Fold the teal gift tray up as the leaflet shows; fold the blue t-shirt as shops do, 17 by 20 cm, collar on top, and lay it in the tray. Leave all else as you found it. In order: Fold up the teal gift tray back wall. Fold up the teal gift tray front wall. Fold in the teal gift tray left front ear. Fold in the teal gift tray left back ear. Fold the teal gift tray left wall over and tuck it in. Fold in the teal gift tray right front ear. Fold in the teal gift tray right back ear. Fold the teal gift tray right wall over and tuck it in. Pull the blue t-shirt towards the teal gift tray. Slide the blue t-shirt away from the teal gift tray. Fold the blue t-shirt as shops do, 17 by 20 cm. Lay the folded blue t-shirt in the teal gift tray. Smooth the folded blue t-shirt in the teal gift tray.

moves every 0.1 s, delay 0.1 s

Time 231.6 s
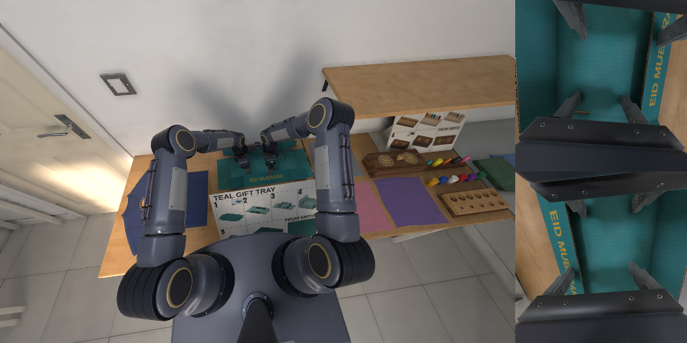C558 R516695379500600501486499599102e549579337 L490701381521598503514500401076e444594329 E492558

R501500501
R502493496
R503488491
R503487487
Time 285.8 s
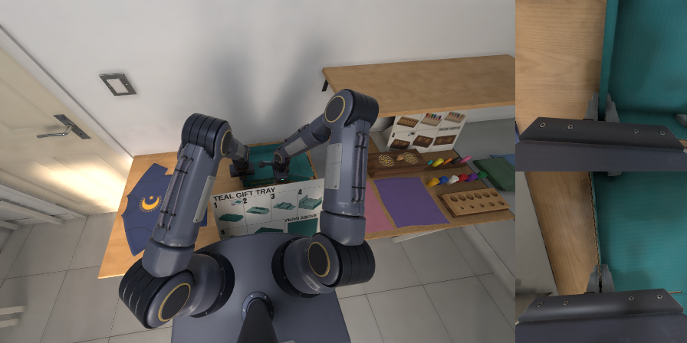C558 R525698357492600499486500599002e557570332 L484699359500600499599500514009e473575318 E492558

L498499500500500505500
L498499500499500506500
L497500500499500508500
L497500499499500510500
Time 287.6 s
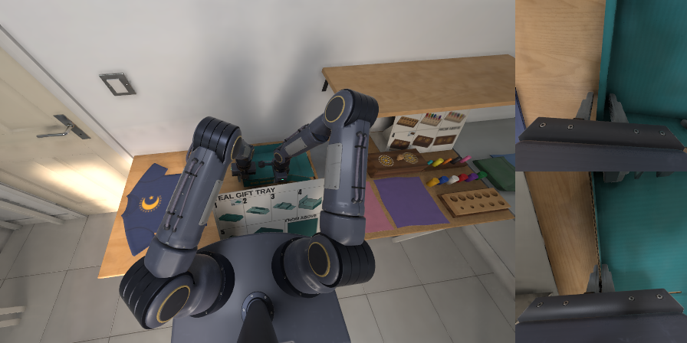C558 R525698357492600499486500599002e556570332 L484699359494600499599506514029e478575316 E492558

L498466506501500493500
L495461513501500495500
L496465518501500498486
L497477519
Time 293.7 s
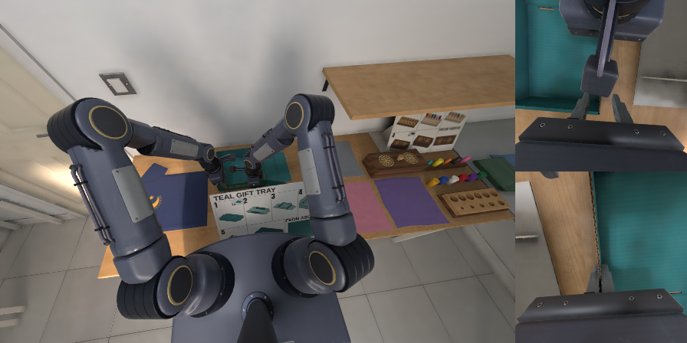C558 R494698350493600499486500599002e532571331 L465679346521598503515500401040e426559308 E492558

hold
R501500499500500500514 L501512498500499500503
R501500499500500500520 L501523496500499500497
R501499499 L501528496
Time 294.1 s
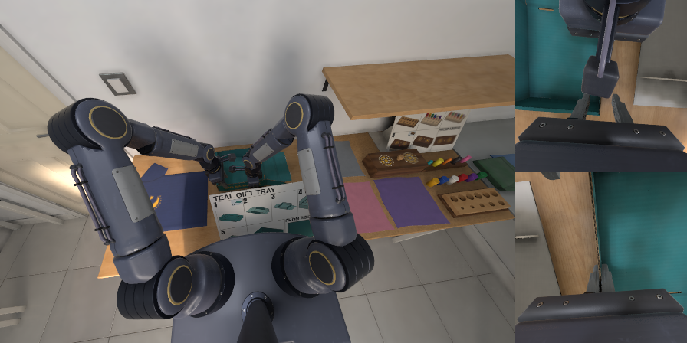C558 R494698350493600499486500599002e532571331 L466683346521598503515499401040e427561310 E492558

R501499499500500500532 L500527497501500500496
L501527498
R501497499500500500511 L501524498500500500488
R501488499 L500514499
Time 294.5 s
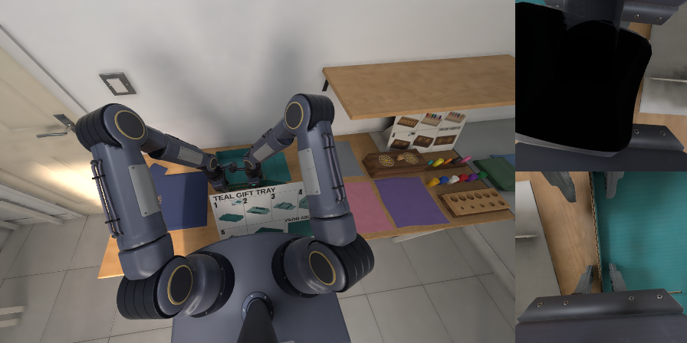C558 R494698350493600499486500599034e532571331 L466694345521598503514500401030e429569316 E492558

R501478499500500500497 L500504499500500500488
R501473499
R501471499 L501499499500500500488
R501472499
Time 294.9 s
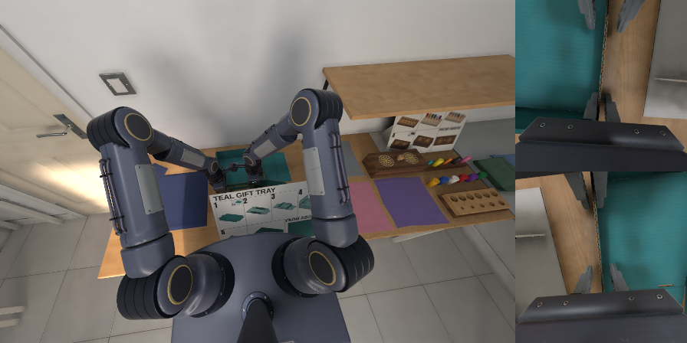C558 R494689350493600499486500599031e537564327 L466697345521598503515499401006e429570317 E492558

R500475500
R499483500
R500494499500500500503
R500499499
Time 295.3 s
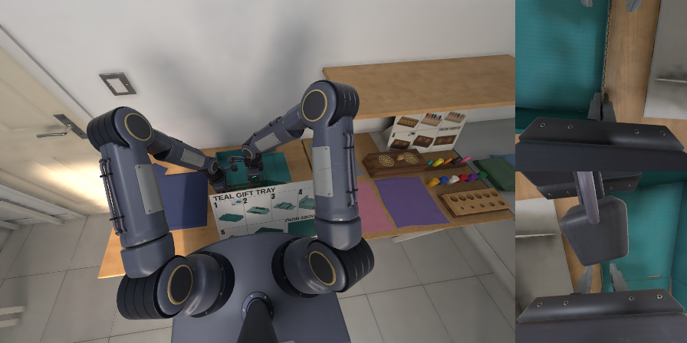C558 R494680350493600499486500599031e539560325 L466697345521598503515500401002e429570317 E492558

hold
hold
R501500499500500500496
hold
hold
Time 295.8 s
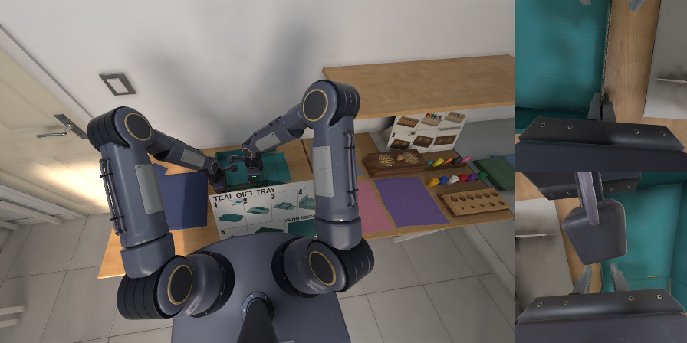C558 R495681350493600499486500599034e539560325 L466697345521598503515500401002e429570317 E492558

R500499499500500500506
hold
R509500498499503499493
R527502496497507497500
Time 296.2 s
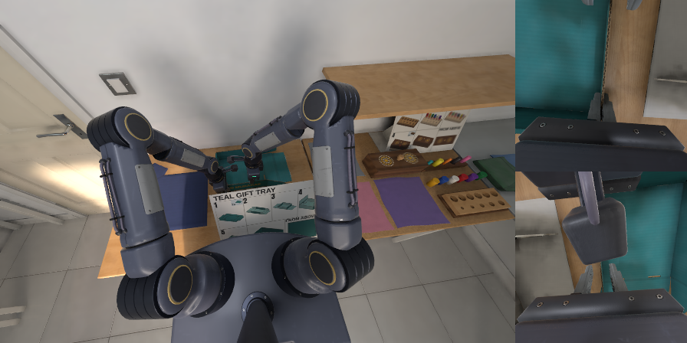C558 R496681350493600498487501599030e540560325 L466697345521598503515500401002e429570317 E492558

R541502495495511495486
R546501494495513495500
R543501493495512495493
R544500491494512494500
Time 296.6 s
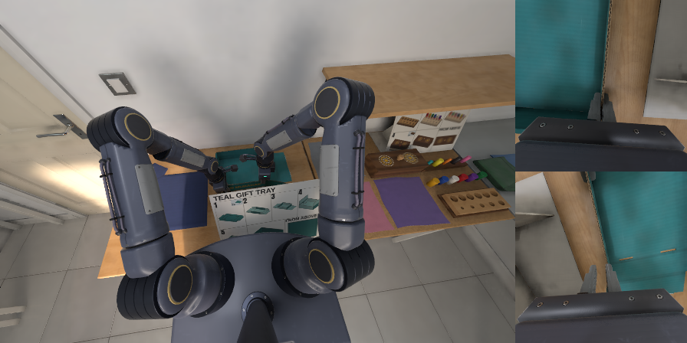C558 R513681348499600492505508600008e547558324 L466697345521598503515500401002e428570317 E492558

R543500490494512494492
R544500490495513494500
R533506492496510496500
R516514496498505498500
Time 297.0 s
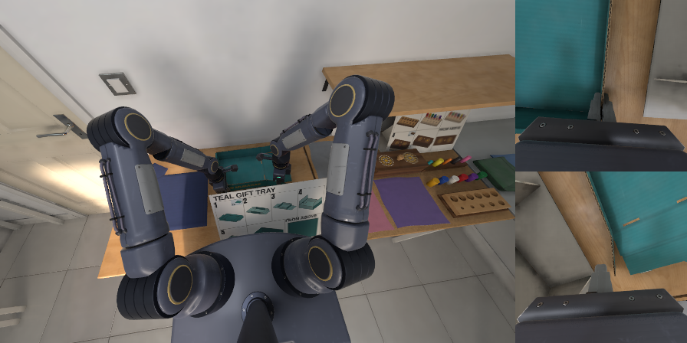C558 R530682344504599484522515596000e554557323 L466697345521598503515500401002e428570317 E492558

R504521499
R499524499
R500519505
R504508517
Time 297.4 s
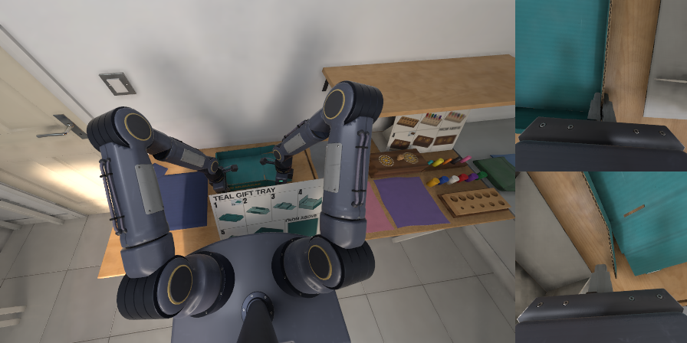C558 R531692345505598483523515596000e552564328 L466697345521598503515500401002e429570317 E492558

R505501526
R501499530
R495500532
R489500533
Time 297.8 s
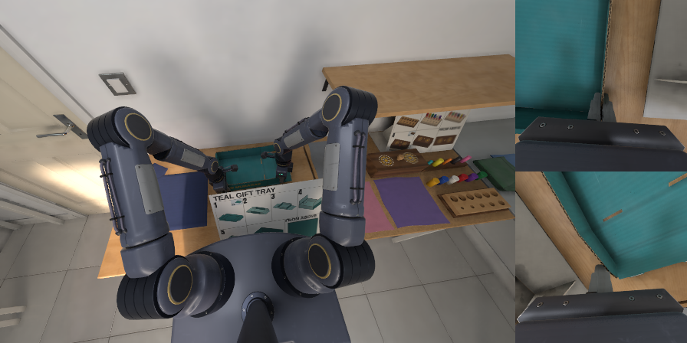C558 R531692357505598483523515596000e553569331 L466697345521598503515500401002e428570317 E492558

R481500531
R474499526
R470499519
R470500512
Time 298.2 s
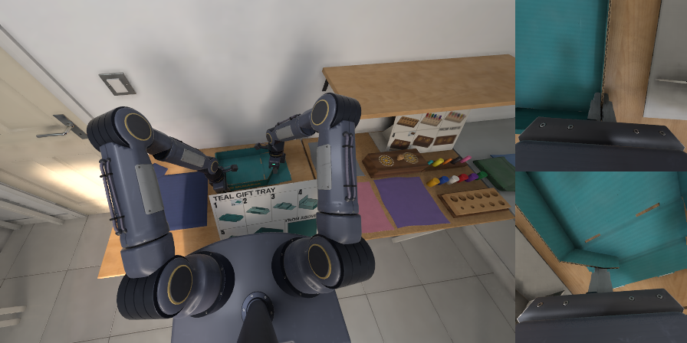C558 R522692368505598483523516596000e548575335 L466697345521598503515500401002e429570317 E492558

R471501505
R470501499
R471501494
R473500491
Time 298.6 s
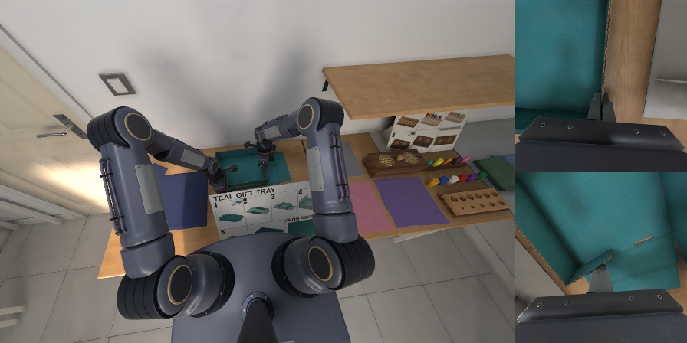C558 R509693369505598483523515596000e540578336 L466697345521598503515500401002e429570317 E492558

R476500487
R478499482
R482499480
R486499480
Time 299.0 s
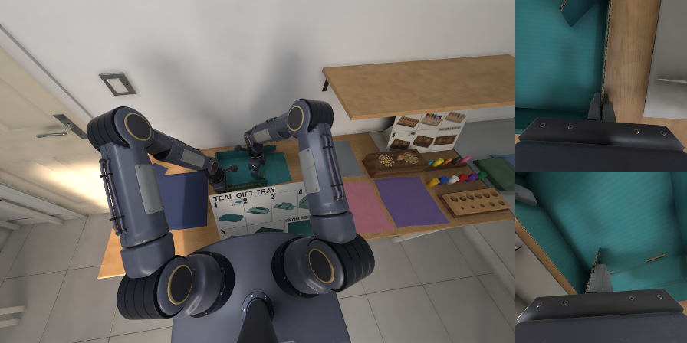C558 R500693363505598483523515596000e534577334 L466697345521598503515499401002e429570317 E492558

R491499482
R494499484
R498500489
R500500494
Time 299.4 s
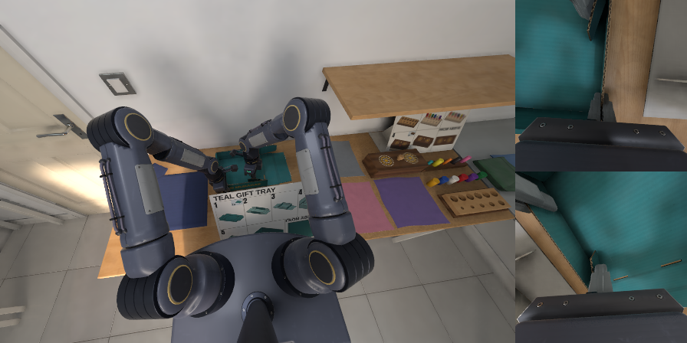C558 R497693357505599484523515596000e532574333 L466697345521598503515499401002e429570317 E492558

R503500504
R508501517
R516501526
R525499529
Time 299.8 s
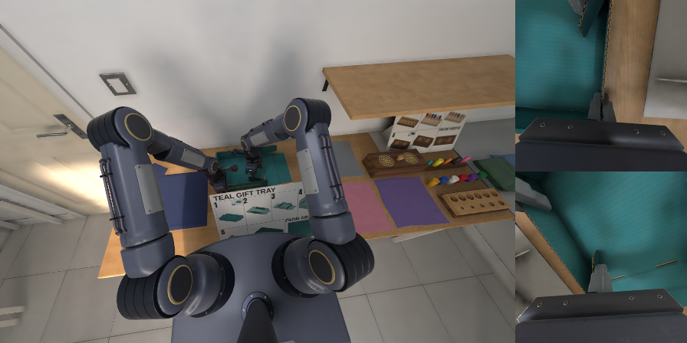C558 R500693363505598483523515596000e534577334 L466697345521598502514499401002e429570317 E492558

R531497524
R534497513
R534498505
R533500502
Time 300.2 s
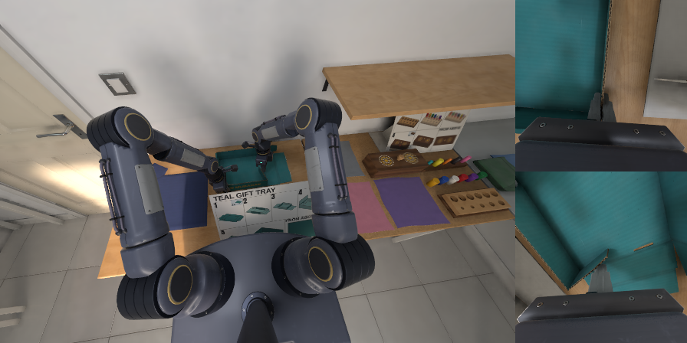C558 R514693369505598483523515596000e543577336 L466697345521598503514499401002e428570317 E492558

R525500502
R512500500
hold
hold
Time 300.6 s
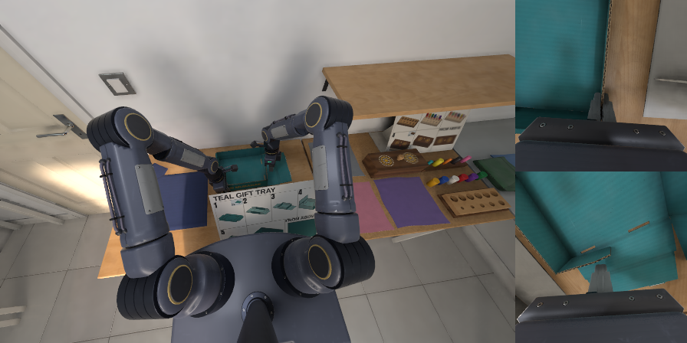C558 R520693370505598483523515596000e547577336 L466697345521598503514499401002e428570317 E492558

hold
R501490507504505499500
R502482515507511497500
R502477518509514497500
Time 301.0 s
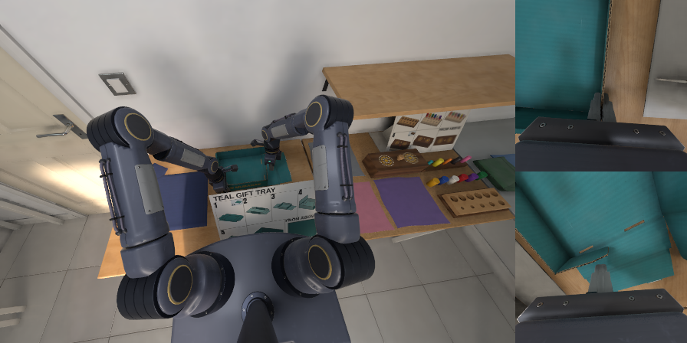C558 R521689373505599488530510595000e546574334 L466697345521598503515499401002e428570317 E492558

R501479517509514497500
R500485518508514499500
R499492520507515501500
R500496521507515502500
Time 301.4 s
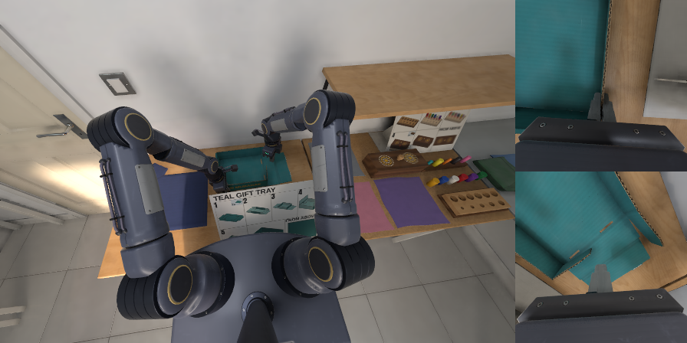C558 R521683381506600498550499587000e543570332 L466697345521598503515499401002e429570317 E492558

R500496521507515502500
R500496521506515502500
R500495521506515502500
R501496520507515502500
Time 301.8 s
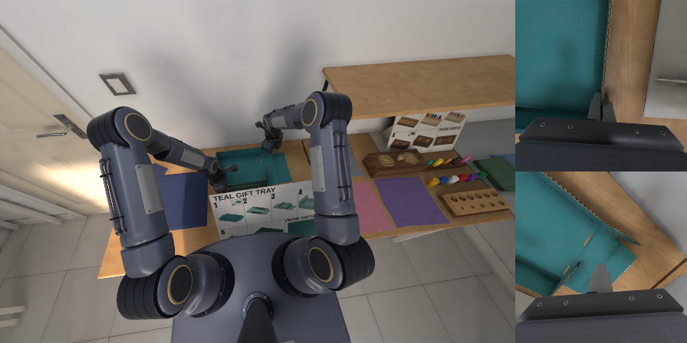C558 R521682391504600506568493573000e542571332 L466697345521598503515499401002e428570317 E492558

R500496519507515502500
R498497519507515502500
R498499520506515502500
R498500520506515502500
